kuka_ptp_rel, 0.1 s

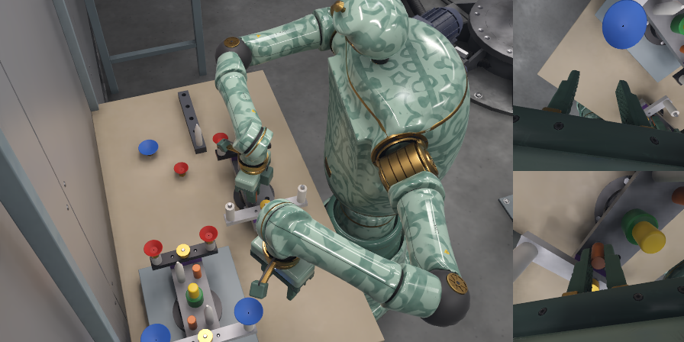R joints 95 -5 -87 91 -130 113 91, 378 106 95, -1 1 -100, -53 -85 0, 16. L joints 155 78 -121 109 -126 140 -165, 380 426 263, 0 0 -100, 61 -79 0, 50. Torso joints 304. Base. Camera 503 857 1223, -10 -59 -80, -99 16 1

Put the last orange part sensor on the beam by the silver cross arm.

R: PTP_REL {A1 -0.67, A2 -0.07, A3 -0.48, A4 -0.19, A5 -0.37, A6 -0.59, A7 0.19}
R: GRIP(0.5)
